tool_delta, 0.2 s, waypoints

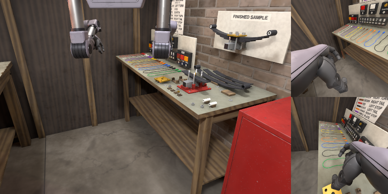R 98 292 1419, -34 94 2, 17 4 98, 39, tips 15 9 116, 24 83 118, 5 43 74, -11 40 66, -27 38 59. L -321 293 1441, 34 94 -2, 8 -5 -100, 39, tips 16 -9 117, 24 -83 118, 5 -43 75, -11 -40 66, -27 -38 60. Base. Camera 1353, 0 41 91, 100 1 0

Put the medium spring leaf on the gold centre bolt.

R500500500500500500499t500501500i500500500m500500500r500500500l500500500 L500500500500500500500t500500500i500500500m500500500r500500500l500500500 B518486435
